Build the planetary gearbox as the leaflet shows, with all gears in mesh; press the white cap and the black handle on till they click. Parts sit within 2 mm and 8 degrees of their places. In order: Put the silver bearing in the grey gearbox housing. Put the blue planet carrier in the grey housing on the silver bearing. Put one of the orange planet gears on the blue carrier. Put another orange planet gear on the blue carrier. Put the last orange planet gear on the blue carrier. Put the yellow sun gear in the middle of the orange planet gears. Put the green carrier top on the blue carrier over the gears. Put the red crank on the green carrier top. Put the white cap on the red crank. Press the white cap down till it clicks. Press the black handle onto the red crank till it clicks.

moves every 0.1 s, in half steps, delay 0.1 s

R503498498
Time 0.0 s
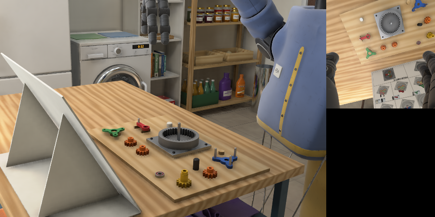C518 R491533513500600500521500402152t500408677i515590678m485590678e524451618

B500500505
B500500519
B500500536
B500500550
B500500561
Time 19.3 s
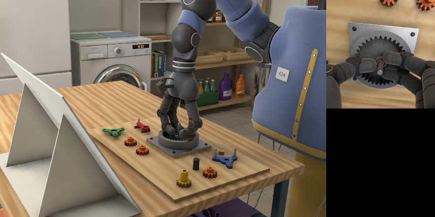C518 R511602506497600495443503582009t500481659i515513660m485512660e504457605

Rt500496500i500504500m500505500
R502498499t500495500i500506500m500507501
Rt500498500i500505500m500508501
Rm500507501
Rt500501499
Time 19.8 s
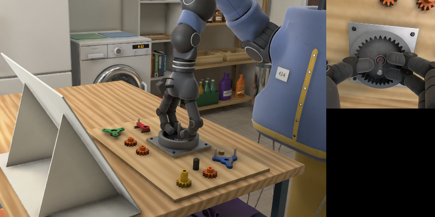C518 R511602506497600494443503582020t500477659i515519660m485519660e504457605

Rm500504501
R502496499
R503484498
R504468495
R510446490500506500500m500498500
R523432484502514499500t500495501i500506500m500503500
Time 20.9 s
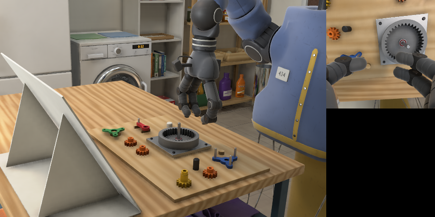C518 R527585491498600498466501594054t500461664i515538666m485538666e515452592

R569510435502528496500
R549524458500520497500e502528444
R529534475499514498500e495526459
R512534489e490522475
R503526498500502500500
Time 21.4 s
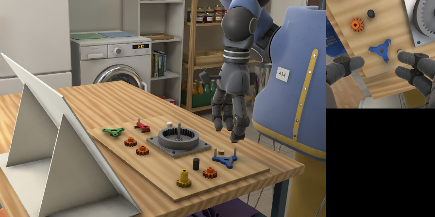C518 R541591478500600500487500599056t500460665i515539666m485539666e517458578

hold
hold
R502498499
hold
hold
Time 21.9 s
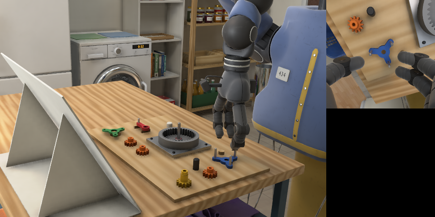C518 R541594478500600500487500599056t500460665i515539666m485539666e516458577

hold
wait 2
R502506499
R503516498500502500500
R503526500
R504528502
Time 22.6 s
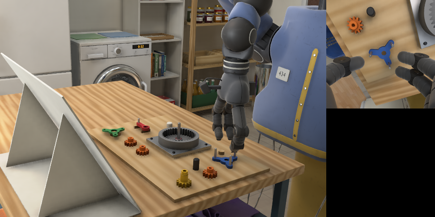C518 R541596478500600500488500599056t500460665i515539666m485539666e516460576

R504528502
R503528500
R503522500
R503514500t500502498i500496494m500496494
R502506499t500510494i500493496m500494496
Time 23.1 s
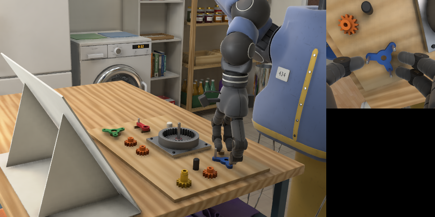C518 R541603479500600500488500599056t500460665i515539666m485539666e513464574

R502504499t500503498i500498500m500499500
Rt500500499i500498498m500498498
Rt500505497i500497497m500497497
Rt500501496i500497496m500497496
Rt500502498i500498499m500497499
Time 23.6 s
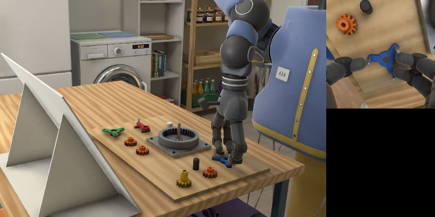C518 R541605479500600500488500599046t500465661i515533661m485533661e512465573

Rt500496502
Rt500499502i500497499m500497499
Rt500501501i500497499m500497499
Rt500503498i500496499m500497499
R503496500
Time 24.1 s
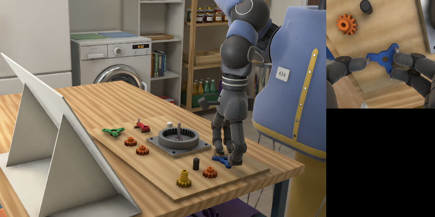C518 R541605479500600500488500599042t500465661i515530660m485530660e512465573

R504488499m500497499
R504476499t500503498i500497499m500496499
R500458500500506500500i500497500
R497438502500512500500t500503499m500497500e511474526
R487418512502520499500i500499500e514464539
